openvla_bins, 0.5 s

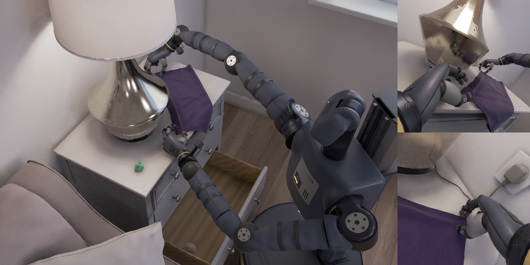R -193 -265 1896, -9 76 65, -98 4 -19, 29, tips 15 25 125, 24 69 125, 6 69 125, -10 40 66, -21 39 60. L -80 -6 1644, 17 -47 87, 91 40 4, 29, tips 15 -25 124, 24 -69 125, 7 -69 125, -10 -40 66, -21 -38 61. Camera 2007, 1 -66 -75

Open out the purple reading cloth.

120 128 128 128 118 139 76 128 128 128 128 128 128 128 128 128 128 128 128 128 128 128 124 134 71 140 149 115 78 128 128 128 128 128 128 128 128 128 128 128 128 128 127 127
